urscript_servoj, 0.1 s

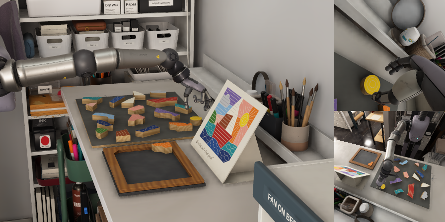R joints 102 9 47 26 -70 -54 39, 736 -174 72, 0 0 -100, 94 -34 0, 51, tips 13 8 105, 20 71 106, 5 71 105, -8 34 56. Torso joints 770. Base. Camera 120 -1895 675, 27 91 -32, 96 -28 0
servoj([1.7784, 0.1571, 0.8282, 0.4496, -1.2298, -0.9356, 0.6731])
rq_move(95)
set_thumb([0.013, 0.008, 0.105])
set_index([0.020, 0.071, 0.106])
set_middle([0.005, 0.071, 0.105])
set_ring([-0.008, 0.034, 0.056])
set_torso([0.770])
set_base([0.000, 0.000, 0.0000])

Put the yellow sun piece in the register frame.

servoj([1.7710, 0.1608, 0.8199, 0.4661, -1.2355, -0.9183, 0.6900])
set_index([0.020, 0.070, 0.106])
set_middle([0.005, 0.072, 0.106])
set_base([0.000, 0.000, -0.0001])
